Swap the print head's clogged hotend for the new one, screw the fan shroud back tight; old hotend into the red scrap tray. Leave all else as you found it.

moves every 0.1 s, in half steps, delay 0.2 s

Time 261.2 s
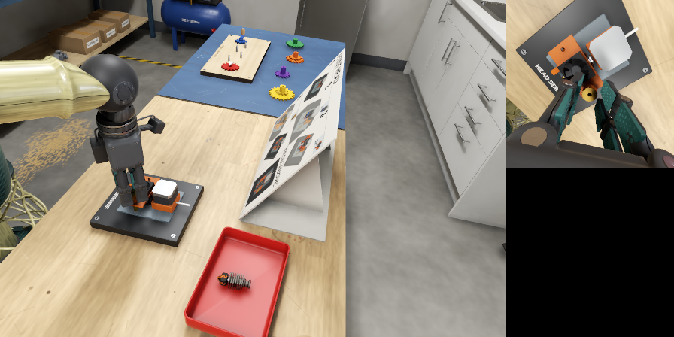C540 R449616368499600500554501416028e366536284

R499498503500496500500
hold
hold
hold
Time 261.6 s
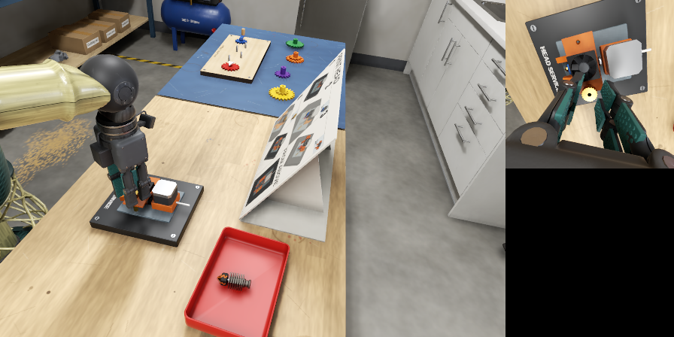C540 R449616368499600500574501433028e367540282

R500500500500500500472
hold
hold
hold
hold
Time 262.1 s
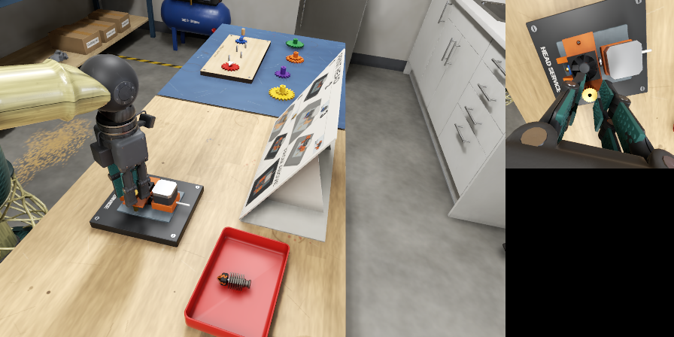C540 R449616368499600500574501433018e367540282

hold
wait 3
R498500501500514500500
R498500501500544500500
R500500500500568500500
